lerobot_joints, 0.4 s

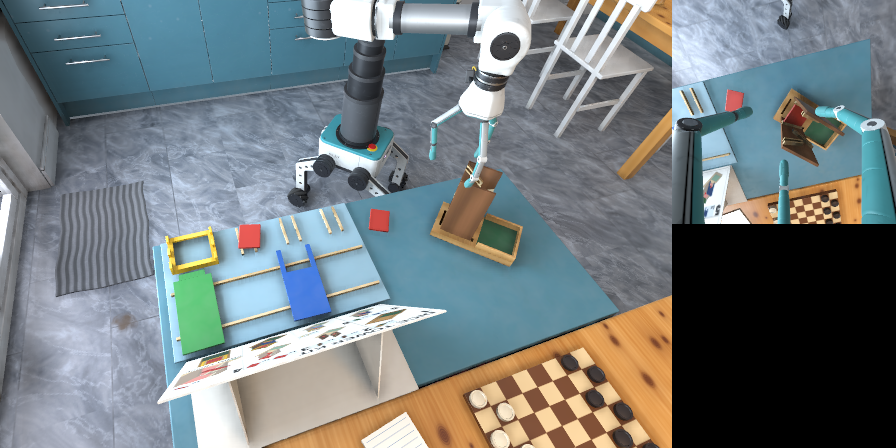R joints 22 89 -8 98 90 -98 7, 450 -644 957, 4 0 -100, 100 1 4, 108, tips 0 -60 199, 52 30 200, -52 30 199. Torso joints 299. Base. Camera 434 -1396 1572, -21 59 -78, 91 41 7
{"j1.pos": 22.3, "j2.pos": 89.4, "j3.pos": -7.6, "j4.pos": 97.5, "j5.pos": 90.1, "j6.pos": -98.0, "j7.pos": 6.8, "grip.pos": 62, "thumb_x.pos": 0.0, "thumb_y.pos": -60.5, "thumb_z.pos": 199.2, "index_x.pos": 52.4, "index_y.pos": 30.4, "index_z.pos": 199.6, "middle_x.pos": -52.0, "middle_y.pos": 30.2, "middle_z.pos": 199.4, "t1.pos": 298.9, "forward.pos": 0.0, "left.pos": 0.0, "turn_left.pos": 0.0}

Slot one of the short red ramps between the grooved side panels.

{"j1.pos": 29.2, "j2.pos": 105.7, "j3.pos": -34.4, "j4.pos": 97.7, "j5.pos": 104.2, "j6.pos": -81.6, "j7.pos": -13.7, "grip.pos": 62, "thumb_x.pos": 0.0, "thumb_y.pos": -60.7, "thumb_z.pos": 199.2, "index_x.pos": 52.4, "index_y.pos": 30.5, "index_z.pos": 198.9, "middle_x.pos": -52.5, "middle_y.pos": 30.5, "middle_z.pos": 199.4, "t1.pos": 298.1, "forward.pos": 0.1, "left.pos": 0.1, "turn_left.pos": 0.0}
